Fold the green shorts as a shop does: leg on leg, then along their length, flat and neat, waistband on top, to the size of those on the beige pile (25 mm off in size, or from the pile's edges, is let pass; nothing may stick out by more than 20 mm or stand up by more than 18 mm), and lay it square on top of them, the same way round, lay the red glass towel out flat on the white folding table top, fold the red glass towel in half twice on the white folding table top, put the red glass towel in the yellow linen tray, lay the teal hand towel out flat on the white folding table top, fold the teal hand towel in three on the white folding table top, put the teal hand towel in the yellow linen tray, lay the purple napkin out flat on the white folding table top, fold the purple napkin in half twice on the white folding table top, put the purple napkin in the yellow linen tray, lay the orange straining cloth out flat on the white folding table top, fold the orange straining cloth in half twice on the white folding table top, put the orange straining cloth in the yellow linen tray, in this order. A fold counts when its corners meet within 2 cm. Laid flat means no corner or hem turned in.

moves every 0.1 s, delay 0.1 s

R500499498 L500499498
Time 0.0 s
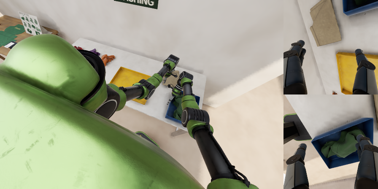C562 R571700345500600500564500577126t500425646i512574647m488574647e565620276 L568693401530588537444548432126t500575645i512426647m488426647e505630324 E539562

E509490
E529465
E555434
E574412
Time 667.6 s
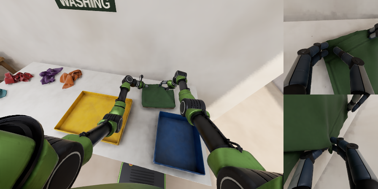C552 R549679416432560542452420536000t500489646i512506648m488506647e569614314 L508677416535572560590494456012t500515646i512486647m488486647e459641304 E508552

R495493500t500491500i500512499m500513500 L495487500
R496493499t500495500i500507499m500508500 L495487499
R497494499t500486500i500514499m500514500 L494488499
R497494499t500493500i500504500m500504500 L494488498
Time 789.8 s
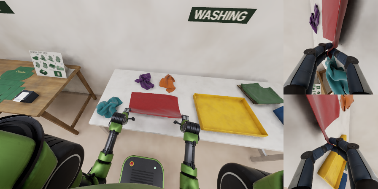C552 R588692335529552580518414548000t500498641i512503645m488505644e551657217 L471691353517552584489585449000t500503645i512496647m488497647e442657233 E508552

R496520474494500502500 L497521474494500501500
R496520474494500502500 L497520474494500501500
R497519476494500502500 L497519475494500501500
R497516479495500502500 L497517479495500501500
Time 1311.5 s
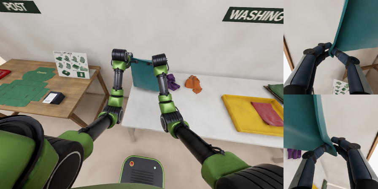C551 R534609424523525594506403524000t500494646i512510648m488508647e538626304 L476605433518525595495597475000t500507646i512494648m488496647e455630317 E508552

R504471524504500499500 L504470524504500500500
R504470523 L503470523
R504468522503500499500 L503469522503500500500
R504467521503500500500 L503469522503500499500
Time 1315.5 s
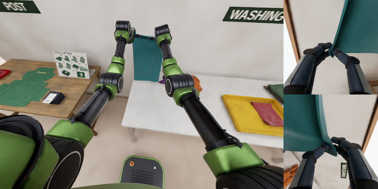C551 R539581462523514596504401514000t500494646i512510648m488508647e539580327 L481577471519514597497599486000t500507646i512494648m488496647e459589341 E508552

hold
hold
hold
hold
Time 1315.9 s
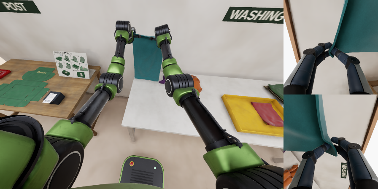C551 R539581462523514596504401514000t500494646i512510648m488508647e539580327 L481577471519514597497599486000t500507646i512494648m488496647e459589341 E508552

hold
hold
hold
hold
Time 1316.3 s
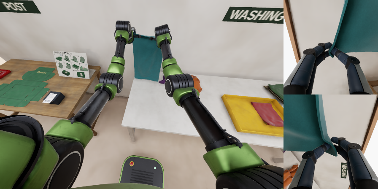C551 R539581462523514596504401514000t500494646i512510648m488508647e539580327 L481577471519514597497599486000t500507646i512494648m488496647e459589341 E508552

hold
hold
hold
hold
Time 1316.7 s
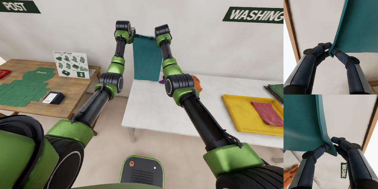C551 R539581462523514596504401514000t500494646i512510648m488508647e539580327 L481577471519514597497599486000t500507646i512494648m488496647e459589341 E508552

hold
hold
hold
hold
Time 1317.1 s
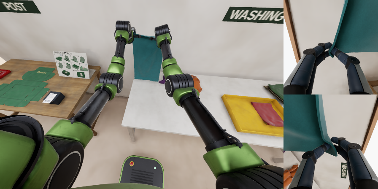C551 R539581462523514596504401514000t500494646i512510648m488508647e539580327 L481577471519514597497599486000t500507646i512494648m488496647e459589341 E508552

hold
hold
hold
hold
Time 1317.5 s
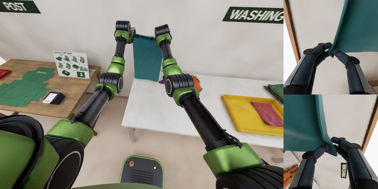C551 R539581462523514596504401514000t500494646i512510648m488508647e539580327 L481577471519514597497599486000t500507646i512494648m488496647e459589341 E508552

hold
hold
hold
hold
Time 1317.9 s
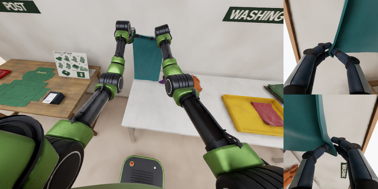C551 R539581462523514596504401514000t500494646i512510648m488508647e539580327 L481577471519514597497599486000t500507646i512494648m488496647e459589341 E508552

hold
hold
hold
hold
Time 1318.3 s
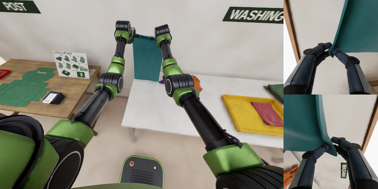C551 R539581462523514596504401514000t500494646i512510648m488508647e539580327 L481577471519514597497599486000t500507646i512494648m488496647e459589341 E508552

hold
hold
hold
hold
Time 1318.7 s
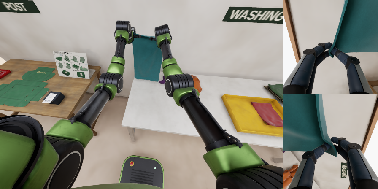C551 R539581462523514596504401514000t500494646i512510648m488508647e539580327 L481577471519514597497599486000t500507646i512494648m488496647e459589341 E508552

hold
hold
hold
hold
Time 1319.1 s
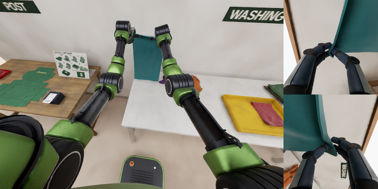C551 R539581462523514596504401514000t500494646i512510648m488508647e539580327 L481577471519514597497599486000t500507646i512494648m488496647e459589341 E508552

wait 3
R501498497 L501497497
R501496497501500500500 L501495496
R501493496 L501492496501500500500
R501491496 L502490495
R501490496501500500500 L502489495502500500500
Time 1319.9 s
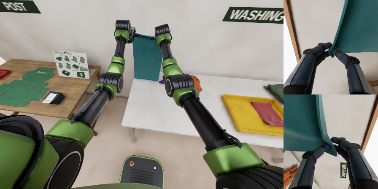C551 R539580462523513596504401513000t500494646i512510648m488508647e540580327 L481576470519514597497599486000t500507646i512494648m488496647e459589341 E508552

R501489496502501500500 L502489494
R501491496 L502491495
R500493497 L502493496
hold
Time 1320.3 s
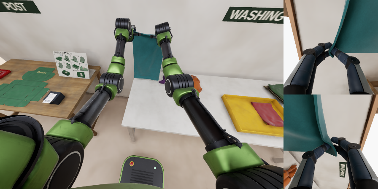C551 R539577461524512596504401511000t500494646i512510648m488508647e539580327 L481573469519513597497599488000t500507646i512494648m488496647e459589341 E508552

L501497497
R501499497
hold
hold
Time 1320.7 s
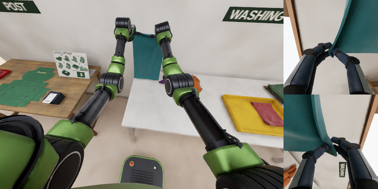C551 R539576461524512596504401511000t500494646i512510648m488508647e539579327 L482572469519513597497599488000t500507646i512494648m488496647e459589341 E508552

hold
hold
hold
hold
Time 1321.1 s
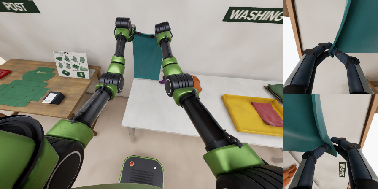C551 R539576461524512596504401511000t500494646i512510648m488508647e539580327 L482572469519513597497599488000t500507646i512494648m488496647e459589341 E508552

hold
hold
hold
hold
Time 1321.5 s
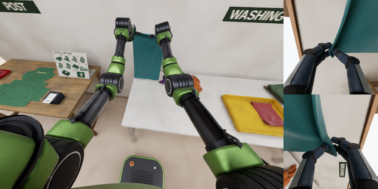C551 R539576461524512596504401511000t500494646i512510648m488508647e539580327 L482572469519513597497599488000t500507646i512494648m488496647e459589341 E508552

hold
hold
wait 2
R500501496 L500501497
R500505494 L500504496
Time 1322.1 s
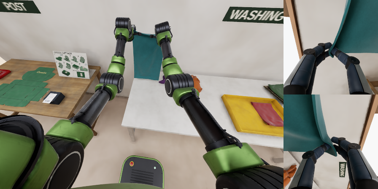C551 R539576461524512596504401511000t500494646i512510648m488508647e539580327 L482572469519513597497599488000t500507646i512494648m488496647e459589341 E508552

R499509491499499499500 L499508493
R499511488 L498511490499500500500
R498510485499500500500 L498511487
R498508483499500500500 L498508484499500500500
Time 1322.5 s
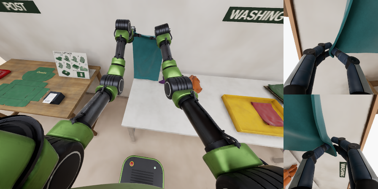C551 R539579459523512596503401512000t500494646i512510648m488508647e539584326 L481575467519513597497599487000t500507646i512494648m488496647e459592340 E508552

R498506481498500500500 L499506482499500501500
R498504480 L499503481499500501500
R498503480 L499503481
R498502480499500501500 L498502481499500500500
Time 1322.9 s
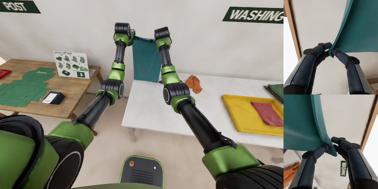C551 R538582454523514596503401514000t500494646i512510648m488508647e539592324 L480578462519514597497599486000t500507646i512494648m488496647e459599337 E508552

R499502480 L498502480499500500500
R499501481 L498501480498500500500
R499502481499500500500 L498502480
R498502481 L498501480
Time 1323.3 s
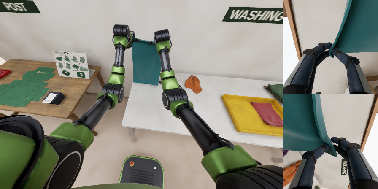C551 R537583447523516596504401515000t500494646i512510648m488508647e538599321 L480579456518516597497599484000t500507646i512494648m488496647e458604335 E508552

R498502481498500500500 L498503481499500500500
R498503481 L498503481498500501500
R498504481498501501500 L498505481
R498505482 L498505481498500501500
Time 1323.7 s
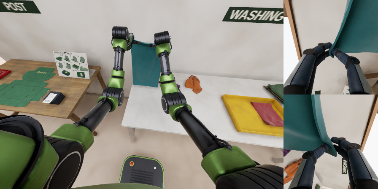C551 R536584441523518596504402517000t500494646i512510648m488508647e538604319 L479580449518518597496598483000t500507646i512494648m488496647e458609333 E508552

R499506482498500501500 L498507482498500500500
R499507482498500500500 L498506482498500500500
R499508482498500500500 L498508482498500500500
R498508483 L499508483
